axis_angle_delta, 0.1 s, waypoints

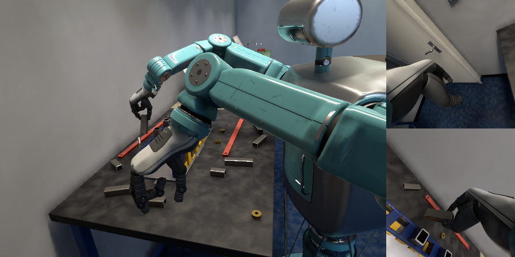R 645 -289 171, -5 -21 -98, 94 -33 2, 9, tips 14 30 124, 17 64 125, 6 45 63. L 519 300 223, 0 0 -100, -94 -34 0, 28, tips 15 -17 125, 15 -76 126, 6 -44 74. Base. Camera 452 647 502, 0 -92 -39, -100 3 -8

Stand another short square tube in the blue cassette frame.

right position: -2.6 7.4 5.5; rotation: -0.58 -0.78 -0.22 14.2; gripper: 0.0; thumb: 0.4 3.0 -1.2; index: 0.3 -3.0 -1.3; middle: 0.0 -0.1 0.1
left position: 0.0 0.1 0.0; rotation: 0.50 0.24 0.83 0.5; thumb: 0.0 0.1 0.0; index: 0.0 -0.1 0.0; middle: 0.0 0.0 0.0
base: 0.0 -0.1 0.0
